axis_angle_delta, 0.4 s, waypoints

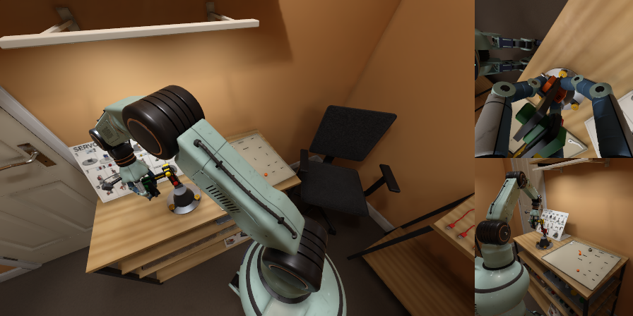R 494 150 995, -32 7 -95, 90 -28 -32, 18, tips 0 -19 146, 15 10 145, -10 9 144. Base. Head -48 48. Camera 23 151 1553, 45 -50 -74, -74 -67 0

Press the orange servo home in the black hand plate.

position: 0.0 0.0 0.0; rotation: 0.45 0.85 -0.28 0.3; gripper: 2.0; thumb: 0.0 -0.2 0.0; index: 0.2 0.1 0.0; middle: -0.2 0.1 0.0
base: 0.0 0.0 0.0
